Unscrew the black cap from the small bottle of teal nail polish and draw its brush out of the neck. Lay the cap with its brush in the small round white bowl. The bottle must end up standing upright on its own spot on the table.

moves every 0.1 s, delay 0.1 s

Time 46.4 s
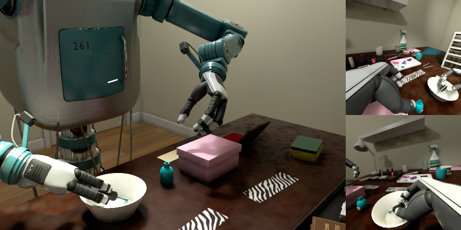C518 R464579385565560546567483428012t515533624i521559625m504562625e352526391 L507558421441570461445500584046t515484624i521422626m504422625e544521530

Rt500498500i500503500m500503500
Rt500492501i500509501m500508500
Rt500492501
Rt500493500
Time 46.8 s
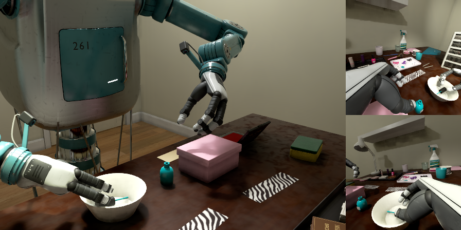C518 R464579385565560546567483428024t515528624i521566625m504568625e352526391 L507558421441570461445500584046t515484624i521422626m504422625e544521530

hold
Rt500497500i500501500
Rt500497500
R499497500
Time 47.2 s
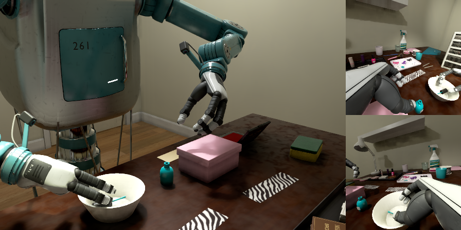C518 R464579385565560546567483428031t515524624i521570625m504571625e352526391 L507558421441570461445500584046t515484624i521422626m504422625e544521530

R498492499
R495483496
R491472493t500500501
R488461492t500501500
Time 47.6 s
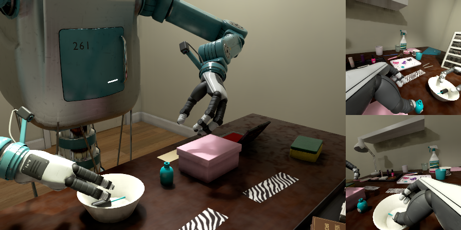C518 R463574384565560546567483428033t515522624i521570625m504571625e350519389 L507558421441570461445500584046t515484624i521422626m504422625e544521530

R487454491t500501500
R488456491
R490466493
R494479495
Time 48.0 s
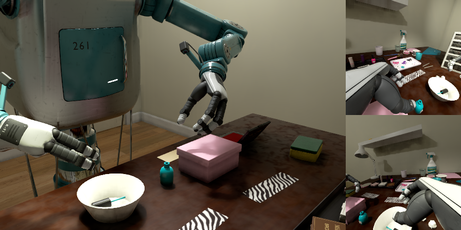C518 R457556381565561546567483428032t515523624i521570625m504571625e344503387 L507558421441570461445500584046t515484624i521422626m504422625e544521530

R497491498
hold
hold
hold
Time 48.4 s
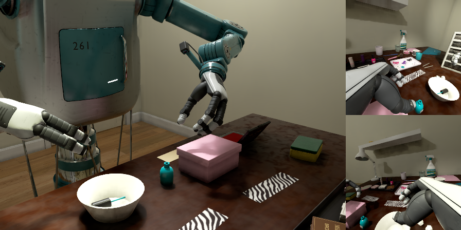C518 R456552380565560546567483428032t515523624i521570625m504571625e343501387 L507558421441570461445500584046t515484624i521422626m504422625e544521530

hold
hold
hold
hold
